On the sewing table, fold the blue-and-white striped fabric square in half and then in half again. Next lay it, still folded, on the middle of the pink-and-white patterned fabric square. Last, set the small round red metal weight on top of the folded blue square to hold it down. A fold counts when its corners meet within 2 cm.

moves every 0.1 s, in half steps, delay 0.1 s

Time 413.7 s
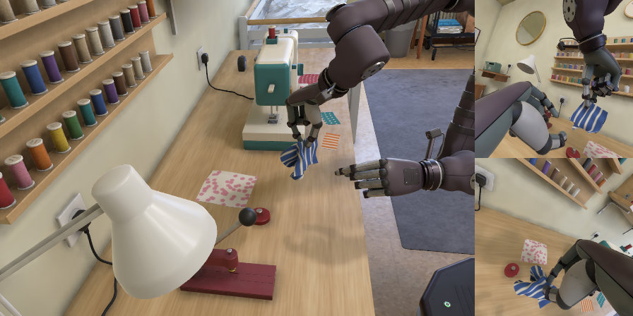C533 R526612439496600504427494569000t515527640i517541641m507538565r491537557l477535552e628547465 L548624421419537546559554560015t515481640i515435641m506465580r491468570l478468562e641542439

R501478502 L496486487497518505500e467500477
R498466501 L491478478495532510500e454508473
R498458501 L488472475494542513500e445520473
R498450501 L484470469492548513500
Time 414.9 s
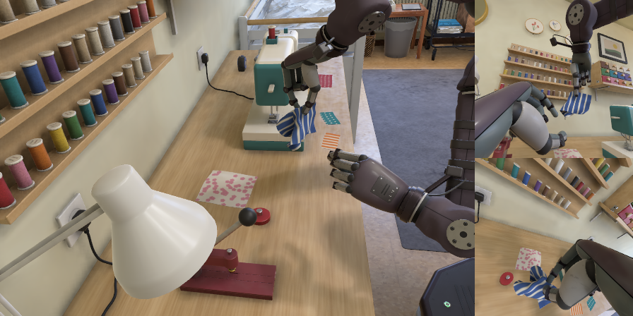C533 R524589440496600504427494568000t515527640i517541641m507538565r491537557l477535552e628547463 L542610411465534588568573499015t515481640i515435641m506465580r491468570l478468562e614551416

R501468502 L493478483494530508500e477492436
R503482501 L497484490498518507500e487494458
Le493498479
hold
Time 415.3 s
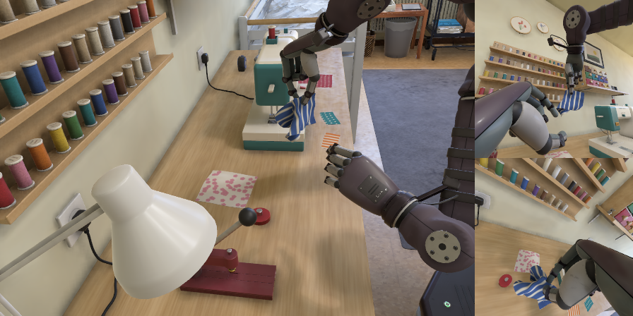C533 R524586440496600504427494568000t515527640i517541641m507538565r491537557l477535552e627549462 L541608408476534591564576488015t515481640i515435641m506465580r491468570l478468562e611550408

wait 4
R503496503 L501498502
hold
hold
R503498503
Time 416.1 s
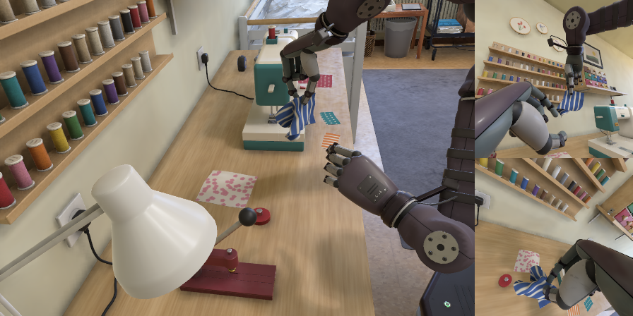C533 R524585440496600504427494568000t515527640i517541641m507538565r491537557l477535552e627549462 L541608408476534591564576488015t515481640i515435641m506465580r491468570l478468562e611550408

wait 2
Le503488484
Le509470457
L503498501e513456431
Le517452417
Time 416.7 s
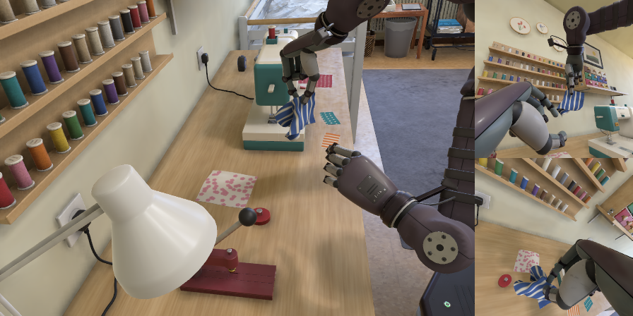C533 R524585440496600504427494569000t515527640i517541641m507538565r491537557l477535552e627549462 L541608408476534591564576489015t515481640i515435641m506465580r491468570l478468562e612546402

Le519456410
Le521462409
Le522468411
Le521474414
